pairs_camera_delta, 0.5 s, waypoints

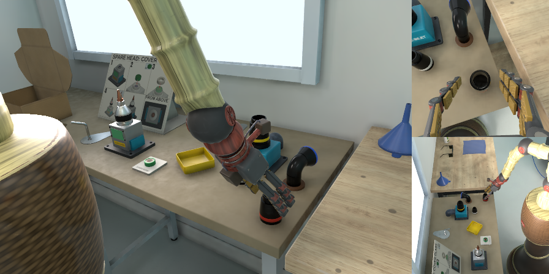R 143 134 739, 49 59 64, 61 29 -73, 84. Base. Camera 515, -8 -90 -43

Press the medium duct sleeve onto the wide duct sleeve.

position x=+2 y=+24 z=+11 rotation rx=+0.0 ry=+0.2 rz=-0.1 | base forward=+0 left=+0 turn_left=+0.0
